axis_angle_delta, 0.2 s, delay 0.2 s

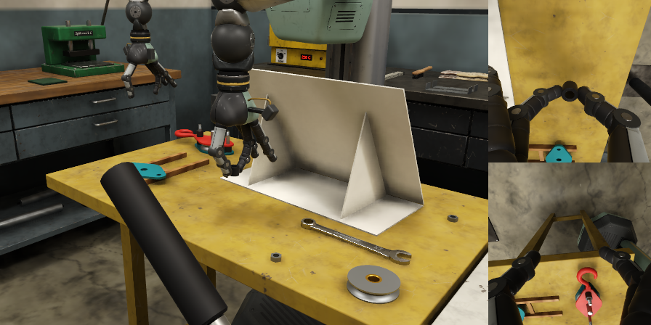R 462 -297 1003, 0 0 -100, -94 -33 0, 72, tips 0 -46 145, 23 103 129, 0 44 147, -23 102 129. L 482 368 966, 0 0 -100, 94 33 0, 15, tips 0 17 145, 23 -90 139, 0 -16 147, -23 -86 141. Base. Camera 864 1139 1263, -44 -84 -32, -89 46 0

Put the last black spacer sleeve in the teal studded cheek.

right position: 0.0 0.0 0.0; thumb: 0.0 0.0 0.0; index: 0.0 0.0 0.0; ring: 0.0 0.0 0.0
left position: 2.4 -7.8 0.4; rotation: -0.96 0.27 -0.11 0.2; gripper: 0.1; thumb: 0.0 -0.5 -0.1; index: 0.0 -0.4 -0.3; middle: 0.0 0.8 -0.3; ring: 0.0 -0.1 0.0
base: 0.0 0.0 0.0
